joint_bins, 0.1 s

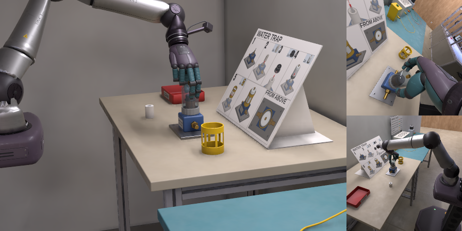R joints -41 41 -47 79 -9 71 96, 583 0 122, 1 0 -100, 0 -100 0, 61, tips 15 9 124, 24 84 125, 6 84 125, -10 40 66, -21 39 59. Torso joints 597. Base. Camera 137 -1566 494, 23 94 -26, 97 -25 -3

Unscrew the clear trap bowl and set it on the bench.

132 135 127 117 135 144 142 162 128 128 128 128 128 128 128 128 128 128 128 128 128 128 128 128 128 128 128
